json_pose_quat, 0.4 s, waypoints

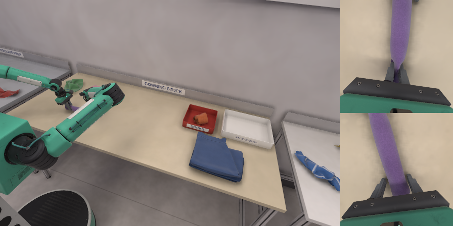R 625 -62 21, 12 20 -97, 99 -3 12, 60. L 616 125 26, 11 -21 -97, -99 3 -12, 13. Base. Camera -236 -860 901, 76 18 -62, 29 -96 7
{"right": {"position": [0.625, -0.062, 0.021], "rotation": [0.029, -0.708, -0.696, -0.114], "gripper": 0.060}, "left": {"position": [0.616, 0.125, 0.026], "rotation": [0.031, 0.686, -0.718, 0.114], "gripper": 0.013}, "base": [0.000, 0.000, 0.000]}

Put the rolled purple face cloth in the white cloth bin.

{"right": {"position": [0.626, -0.062, 0.020], "rotation": [0.029, -0.708, -0.696, -0.115], "gripper": 0.047}, "left": {"gripper": 0.008}}
